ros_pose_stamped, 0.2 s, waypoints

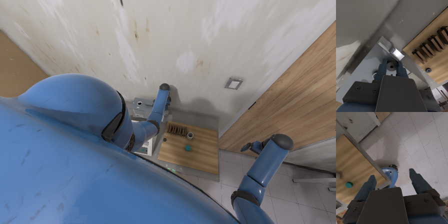R 548 -251 216, 0 0 -100, 0 -100 0, 94. L 542 428 155, 0 0 -100, -54 -84 0, 28. Base. Head 38 55. Camera 88 44 936, 45 35 -82, 62 -79 0
right_pose: {position: {x: 0.5476, y: -0.2511, z: 0.2155}, orientation: {x: 1.000, y: 0.000, z: -0.001, w: 0.000}}
right_gripper: {position: 0.0940}
left_pose: {position: {x: 0.5415, y: 0.4282, z: 0.1550}, orientation: {x: -0.960, y: 0.281, z: 0.001, w: 0.002}}
left_gripper: {position: 0.0285}
base: {forward: 0.0000, left: 0.0000, turn_left: 0.000}
head: {pan: 0.663, tilt: 0.960}

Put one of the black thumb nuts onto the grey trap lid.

right_pose: {position: {x: 0.5470, y: -0.2511, z: 0.2159}, orientation: {x: 1.000, y: 0.000, z: 0.000, w: 0.000}}
left_pose: {position: {x: 0.5406, y: 0.4285, z: 0.1547}, orientation: {x: -0.840, y: 0.543, z: 0.000, w: 0.001}}
left_gripper: {position: 0.0233}
base: {forward: 0.0000, left: 0.0000, turn_left: -0.001}
